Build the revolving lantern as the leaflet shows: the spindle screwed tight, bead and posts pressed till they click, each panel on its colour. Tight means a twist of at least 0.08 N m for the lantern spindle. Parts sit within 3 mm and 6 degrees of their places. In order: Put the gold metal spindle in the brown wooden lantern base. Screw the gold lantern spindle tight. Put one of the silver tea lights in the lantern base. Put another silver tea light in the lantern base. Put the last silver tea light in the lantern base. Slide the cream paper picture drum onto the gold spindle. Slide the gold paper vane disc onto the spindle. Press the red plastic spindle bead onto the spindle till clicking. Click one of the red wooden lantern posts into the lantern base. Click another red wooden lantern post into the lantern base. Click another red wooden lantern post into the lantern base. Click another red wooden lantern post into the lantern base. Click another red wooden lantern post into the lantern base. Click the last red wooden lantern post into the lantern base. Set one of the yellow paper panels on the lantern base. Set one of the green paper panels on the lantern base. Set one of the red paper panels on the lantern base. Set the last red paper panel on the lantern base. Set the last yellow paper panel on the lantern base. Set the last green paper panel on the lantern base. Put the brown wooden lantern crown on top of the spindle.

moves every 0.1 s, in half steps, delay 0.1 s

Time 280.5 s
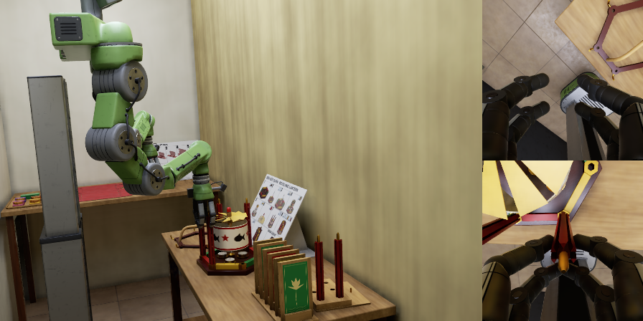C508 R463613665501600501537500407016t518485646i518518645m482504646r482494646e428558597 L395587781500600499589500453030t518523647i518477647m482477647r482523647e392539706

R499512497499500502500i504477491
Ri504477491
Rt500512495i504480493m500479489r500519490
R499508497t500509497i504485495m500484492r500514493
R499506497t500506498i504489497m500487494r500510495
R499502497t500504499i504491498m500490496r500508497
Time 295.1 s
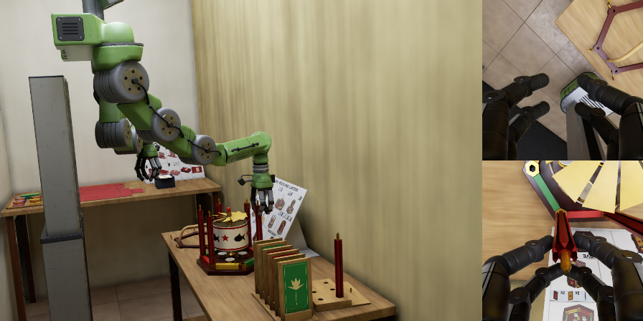C508 R516610686500600500464500593016t518485646i518518646m482506645r482495645e464543629 L395588781499600499589500453030t518523647i518477647m482477647r482523647e392539706

R498510489
R499510492
R499512494
R498514496
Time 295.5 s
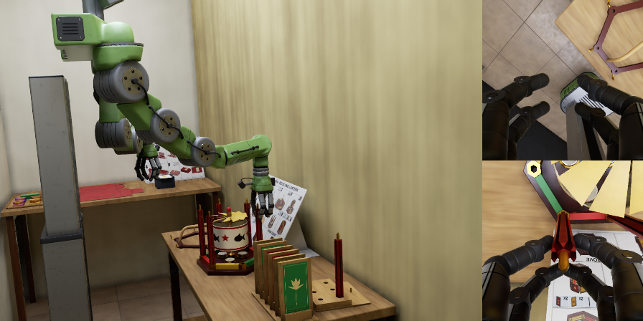C508 R517612685500600500464500593016t518485646i518518646m482506645r482495645e464543628 L395588781499600499589500453030t518523647i518477647m482477647r482523647e392539706

R498516496
R496516495
R497516493498500499500
hold
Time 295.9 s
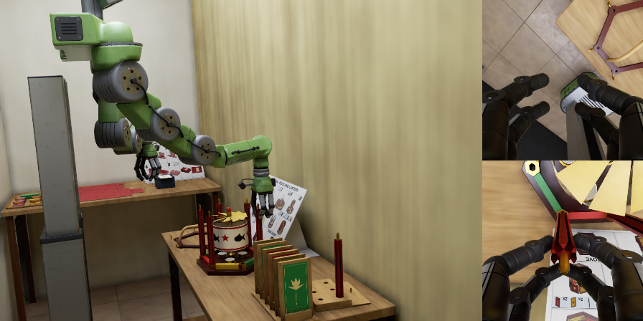C508 R517613685500600501464499593016t518485645i518518646m482506645r482495645e464543629 L395587781500600499589500453030t518523647i518477647m482477647r482523647e392539706

hold
R497508493t500513495i500480493m500482491r500518491
R496502492t500509497i499485495m500487494r500513494
R496498492t500506498i499489497m500490496r500510496
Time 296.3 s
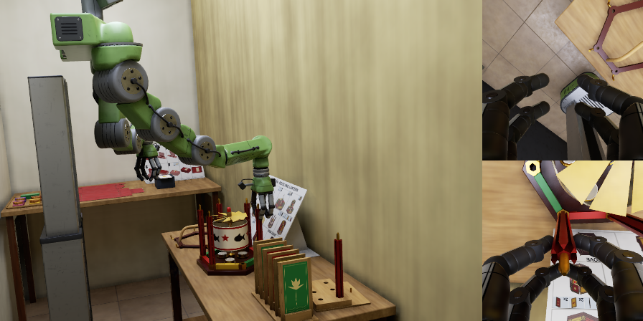C508 R517613685500600500465500593017t518485645i518518646m482506645r482495645e464543628 L395588781499600499589500453030t518523647i518477647m482477647r482523647e392539706

R496494492t501504499i499491498m500493497r500507497
R497490493t501503499i499493498m500495498r500505498
R497488493t500502499i499493498m500496498r500504498
R499488494t500501500i499494498m500497499r500503499
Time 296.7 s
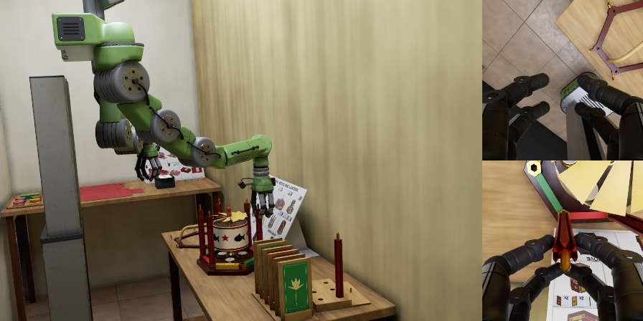C508 R517612684500600500465500594019t519485646i518520647m482507646r482494646e463544628 L395588781499600499589500454030t518523647i518477647m482477647r482523647e392539705

R499490494m500497499r500503499
R500492497t501500500i500494498m500498499r500502499
Rt500500499
Ri500494498m500498499
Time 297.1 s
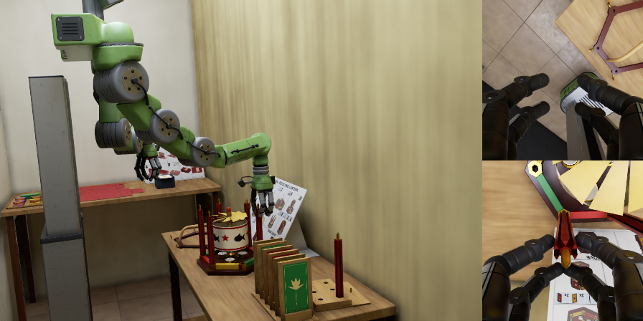C508 R517611684501600500465500594020t519484646i518521647m482507646r482494646e463544628 L395588781499600499589500453030t518523647i518477647m482477647r482523647e392539706

R499498494t499500500i500495498r500502499
Ri500496499m500499500r500501500
Ri500499500
R498494496t501499500i500500501m500501500r500499500
R498474496t501498500i500501500m500501500
R502454497500504500500t501497500i500501500m500502500r500498500
